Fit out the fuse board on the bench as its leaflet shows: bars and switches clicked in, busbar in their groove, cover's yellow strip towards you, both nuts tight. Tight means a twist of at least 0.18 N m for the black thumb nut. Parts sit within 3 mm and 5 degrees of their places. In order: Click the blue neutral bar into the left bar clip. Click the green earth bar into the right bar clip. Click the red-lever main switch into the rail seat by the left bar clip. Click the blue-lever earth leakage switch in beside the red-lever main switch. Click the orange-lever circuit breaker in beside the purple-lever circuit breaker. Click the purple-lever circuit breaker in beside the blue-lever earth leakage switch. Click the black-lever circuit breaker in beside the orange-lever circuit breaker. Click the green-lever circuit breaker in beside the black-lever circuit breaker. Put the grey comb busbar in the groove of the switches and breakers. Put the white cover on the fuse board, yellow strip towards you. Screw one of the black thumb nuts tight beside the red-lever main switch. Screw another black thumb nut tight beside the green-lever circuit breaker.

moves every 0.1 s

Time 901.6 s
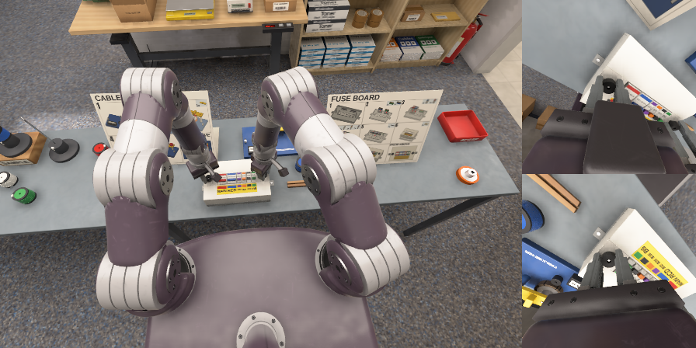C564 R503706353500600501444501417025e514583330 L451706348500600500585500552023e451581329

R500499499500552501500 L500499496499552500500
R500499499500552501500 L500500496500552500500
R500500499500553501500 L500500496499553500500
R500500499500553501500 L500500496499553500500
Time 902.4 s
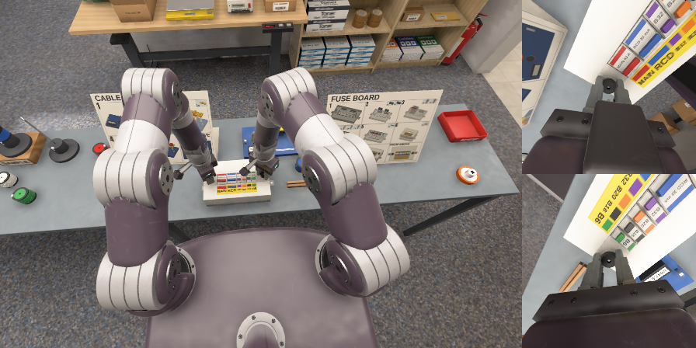C564 R503706353500600501424500566025e514583330 L452706348500600500541500409023e452581329

R500500499501553501500 L498500497500552500500
R500500499500553501500 L498500497500553501500
R500500499500553501500 L498500498500553501500
R500500499501553501500 L498500498499553500500
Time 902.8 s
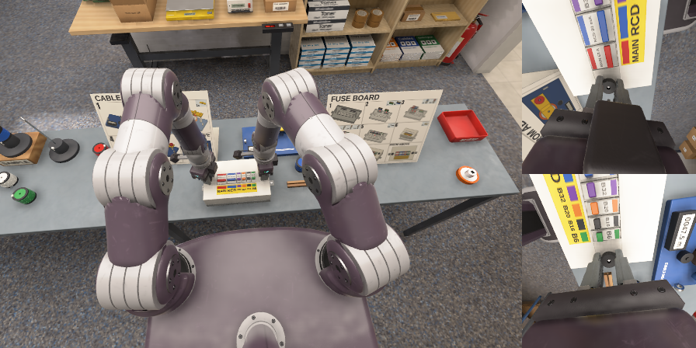C564 R503706353500600501494499600025e514584330 L451706348500600500463500407023e451582329

R499500499500553500500 L498500498500553500500
R500500499500552500500 L498500498500552500500
R500500499500548501500 L498500498500548501500
R500500499500530501500 L499500499500530501500
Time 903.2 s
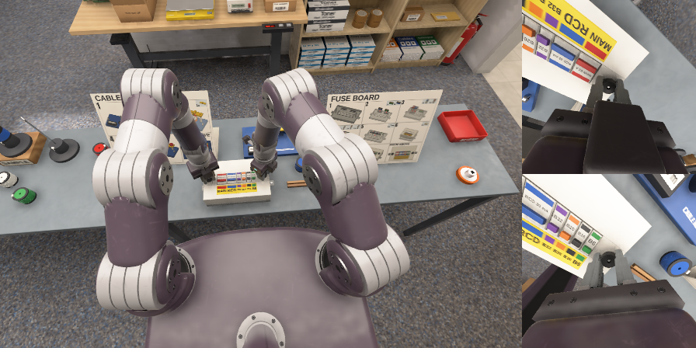C564 R503706353499600501566500575025e514584330 L451706348500600500409500459023e451582329

R500500499500511500500 L499500499500511500500
hold
hold
R500500499500500500514 L499500499500499500514
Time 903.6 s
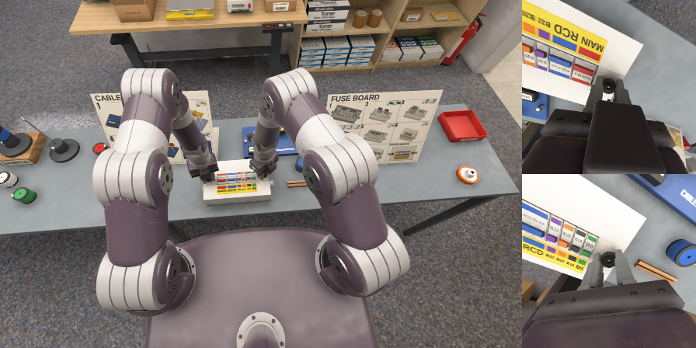C564 R503706353499600501573500568025e514584330 L451706348500600500405500469023e451582329

R500500499500500500508 L499500499500499500510
hold
R500499499
R500499499501496500500 L500498499500496500500
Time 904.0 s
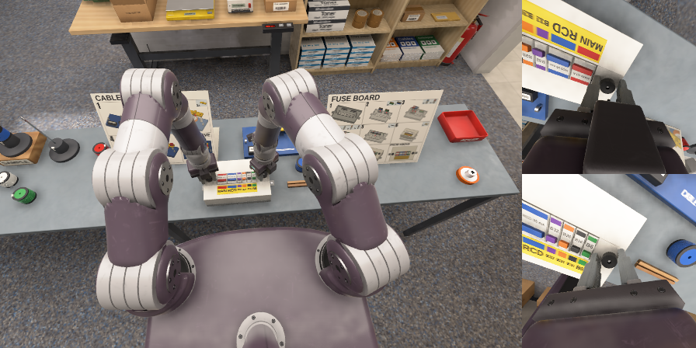C564 R503707353500600501573500568033e514584330 L451707348500600500405500468033e452582329

R500499499501478500500 L500498499500478500500
R500499499500458499500 L500499499500459500500
R500499499500450499500 L500499499500450501500
R500499499500449499500e499499504 L501499499500448501500e501501499
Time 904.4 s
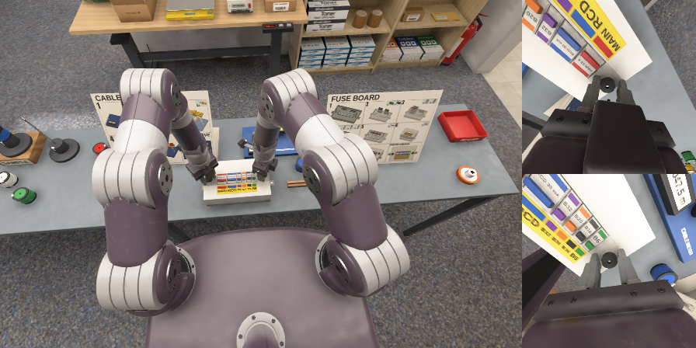C564 R503707353500600501529499596033e514584330 L451706348500600500433500426033e451582329

R501499499500448500500 L501499499500448500500
R501499499500448500500 L501499499500448500500
R501499498500448499500 L501499499500448500500
R500499499500448499500 L500499499500448500500
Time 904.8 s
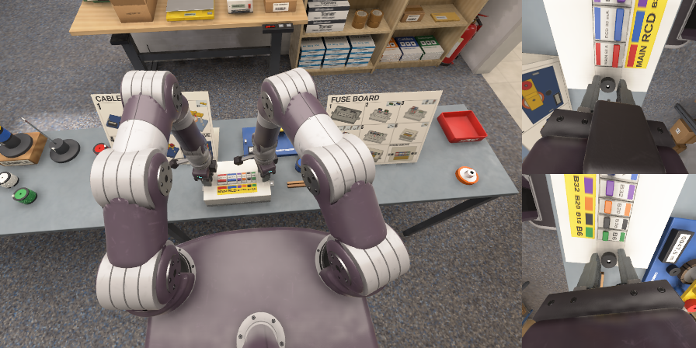C564 R503707353500600501453499588033e514584330 L451707348500600500505500400033e451582329

R500499499500448500500 L500499499500448500500
R501499499500449500500 L500499499500448500500
R501499499500448499500 L501499499500448500500
R500500499500448499500 L501500499500448500500
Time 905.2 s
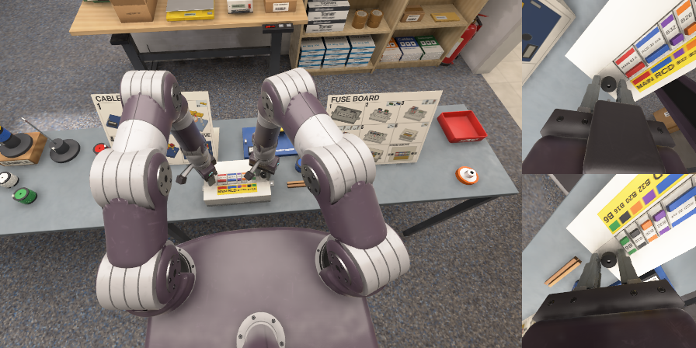C564 R503707353500600501404500530033e514584330 L451707348500600500575500433033e451582329

R500500499500448500500 L501500499500448500500
R501499500500448500500 L500499499500449500500
R501499500501449499500 L500499499500449500500
R500499499501449499500 L500499499500449500500
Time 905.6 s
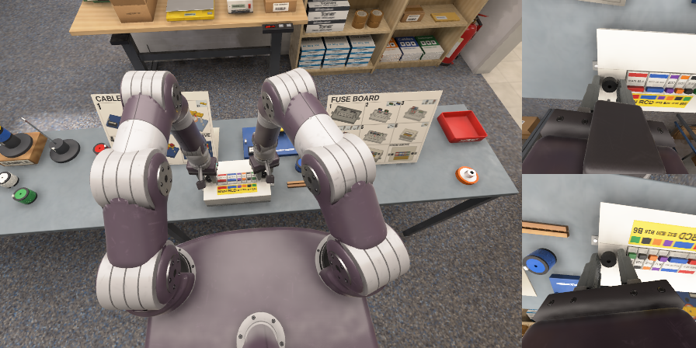C564 R503707353500600501412500453033e514584330 L451707348500600500600500506033e451582329

R500499499500448499500 L501499499500448500500
R500499499500449499500 L501499499500448500500
R500499499500448500500 L500499500500448500500
R500499499500448500500 L500499500500448500500
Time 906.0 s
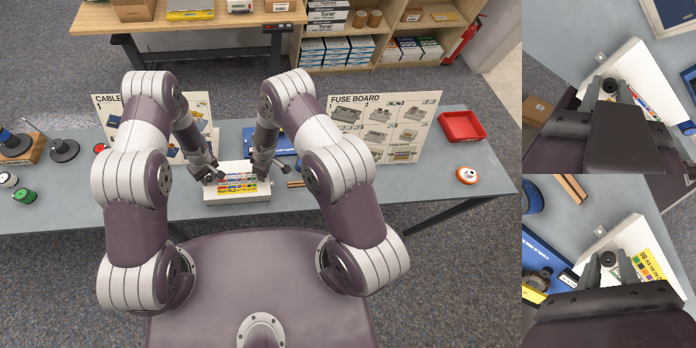C564 R503707353500600501470501404033e514584330 L451707348500600500567500574033e451582329

R501499500500448499500 L500499499500448500500
R501499500501448499500 L500499499500449500500
R500499499501448500500 L500499499500449500500
R500499499500449500500 L501499499500448500500
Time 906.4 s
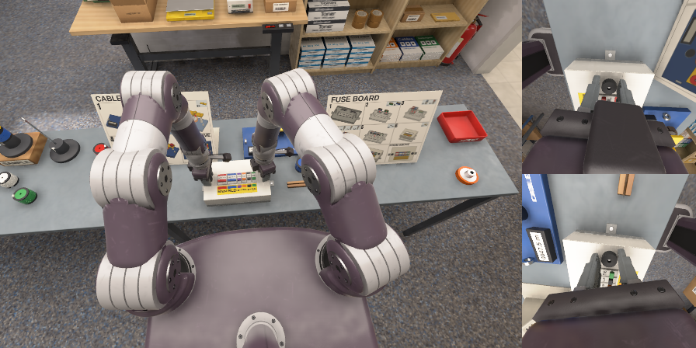C564 R503707353500600501538501408033e514584330 L451707348500600500505500600033e451582329

R501499499500448499500 L501499499500448500500
R501500499500448499500 L500499499500449500500
R500500499500449500500 L500500499500449501500
R500499499500452500500 L500500499500451501500
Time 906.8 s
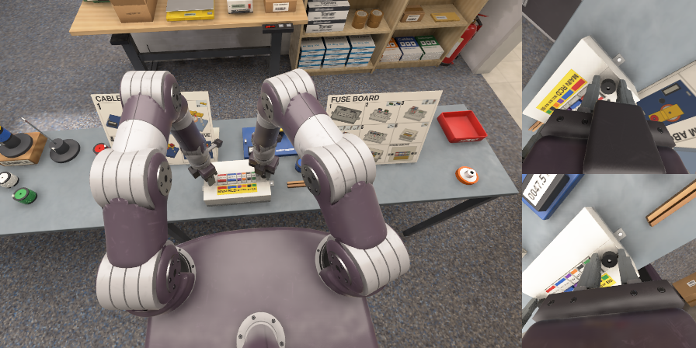C564 R503707353500600501592500462033e514584330 L451707348500600500432501574033e451583329

R501499499501470500500 L501499499500470500500
L501499499500490500500
R501499499500498500500
R501499499500500500485 L500499499501500500485
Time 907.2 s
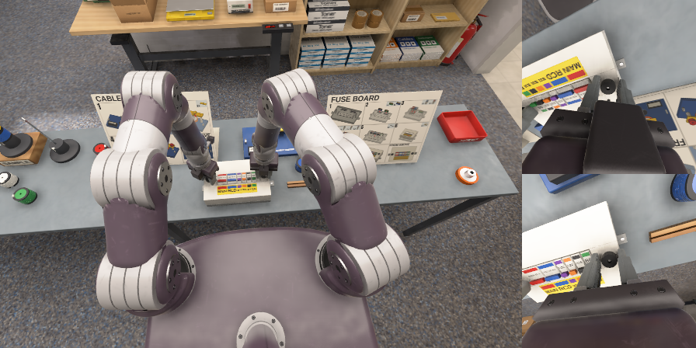C564 R503707353500600501600500498033e514584330 L451707348500600499410500544033e451583329

hold
L500499499500500500500
L500499499
R500499499500504500500 L500499499500504500500
